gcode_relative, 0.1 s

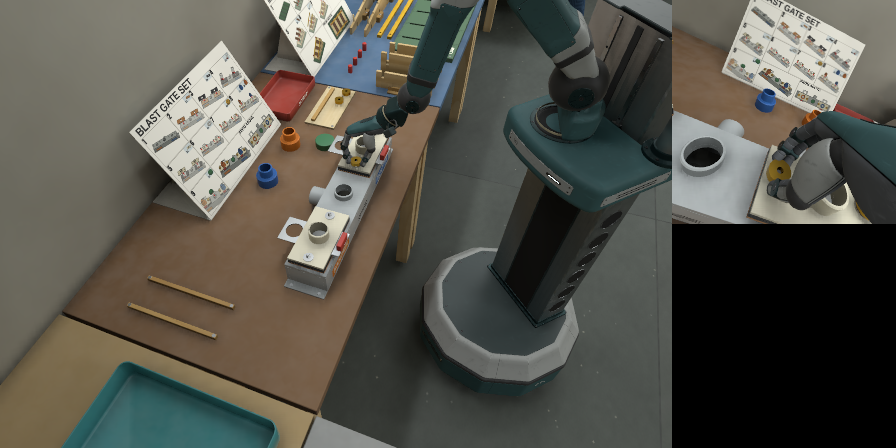R 458 -250 922, 24 15 -96, 56 -83 1, 21, tips 11 29 124, 23 63 125, 8 65 125. Base. Camera 843 594 1801, -22 -59 -78, -91 40 -4

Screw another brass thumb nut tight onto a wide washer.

G91 G1 X-0.3 Y-0.2 Z-1.2 A0.3 B0.2 C-0.2 S6.6
M100 (thumb) -6.5 -20.1 7.1
M100 (index) 1.1 8.1 2.1
M100 (middle) 1.5 10.1 4.1
